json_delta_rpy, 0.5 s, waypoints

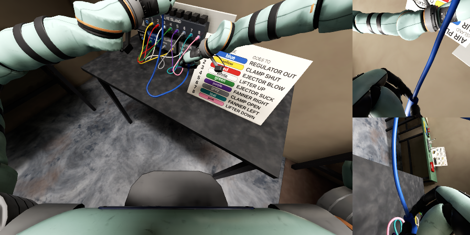R 601 -54 184, 46 3 -89, 4 100 5, 4, tips 16 27 90, 15 48 91, 6 38 52. L 564 38 433, 99 -7 10, 8 99 -11, 3, tips 15 -27 90, 15 -48 92, 6 -38 52. Base. Head 0 52. Camera 123 0 522, 53 0 -85, 0 -100 0

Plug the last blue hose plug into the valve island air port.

{"right": {"position": {"x": 0.1, "y": -0.5, "z": -0.1}, "grip": 0.00, "thumb": {"thumb_x": 0.3, "thumb_y": 6.7, "thumb_z": -3.0}, "index": {"index_x": 1.3, "index_y": -6.1, "index_z": -3.3}, "middle": {"middle_x": 0.0, "middle_y": -0.5, "middle_z": 0.4}}, "left": {"position": {"x": 0.2, "y": -0.4, "z": 0.3}, "grip": 0.00, "thumb": {"thumb_x": 0.4, "thumb_y": -7.5, "thumb_z": -3.2}, "index": {"index_x": 1.2, "index_y": 6.6, "index_z": -3.3}, "middle": {"middle_x": 0.0, "middle_y": 0.0, "middle_z": 0.8}}, "base": {"forward": 18.5, "left": 36.5, "turn_left": -1.5}}
